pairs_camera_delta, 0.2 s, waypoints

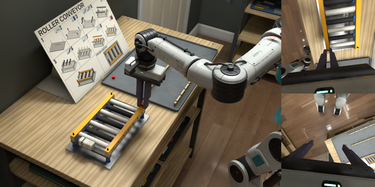R 418 -397 1477, -4 76 64, -86 30 -41, 128. L 8 35 1260, -4 76 64, -89 -33 33, 12. Base. Camera 1732, 4 -76 -64

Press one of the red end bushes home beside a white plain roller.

R: position x=+0 y=+1 z=+0 | L: position x=+0 y=+0 z=+0 rotation rx=-0.1 ry=+0.1 rz=-0.1 grip=+13 | base forward=+0 left=+0 turn_left=+0.0
